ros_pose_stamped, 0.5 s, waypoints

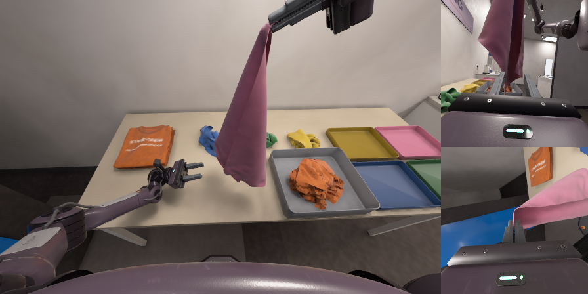R 464 -94 695, 12 86 -50, -7 -50 -86, 2. L 457 83 228, -6 -92 39, -100 7 1, 41. Base. Head 0 50. Camera 132 0 763, 64 0 -77, 0 -100 0
right_pose: {position: {x: 0.4642, y: -0.0940, z: 0.6945}, orientation: {x: -0.865, y: 0.058, z: -0.033, w: 0.498}}
right_gripper: {position: 0.0019}
left_pose: {position: {x: 0.4570, y: 0.0830, z: 0.2280}, orientation: {x: 0.380, y: -0.400, z: 0.567, w: 0.612}}
left_gripper: {position: 0.0407}
base: {forward: 0.0000, left: 0.0000, turn_left: 0.000}
head: {pan: 0.001, tilt: 0.874}

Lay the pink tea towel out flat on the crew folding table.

right_pose: {position: {x: 0.4648, y: -0.0959, z: 0.6945}, orientation: {x: -0.865, y: 0.058, z: -0.033, w: 0.498}}
right_gripper: {position: 0.0000}
left_pose: {position: {x: 0.4614, y: 0.0322, z: 0.2221}, orientation: {x: 0.315, y: -0.372, z: 0.564, w: 0.667}}
left_gripper: {position: 0.0408}
base: {forward: -0.0001, left: 0.0001, turn_left: 0.000}
